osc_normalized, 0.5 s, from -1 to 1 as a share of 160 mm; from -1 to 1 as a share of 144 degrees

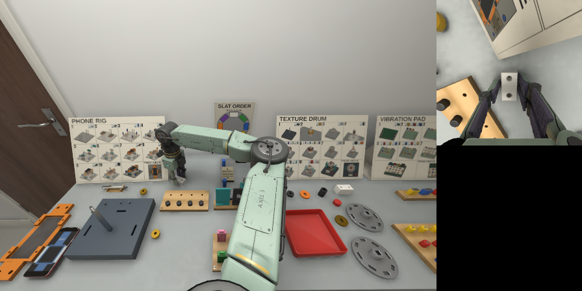R 720 185 21, 0 0 -100, 92 -38 0, 37. Base. Head 0 36. Camera 243 0 557, 81 0 -59, 0 -100 0

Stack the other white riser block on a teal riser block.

[0.001, 0.001, 0.000, 0.000, -0.003, 0.000, 0.72, 0.000, 0.000, 0.000, 0.000, 0.000]
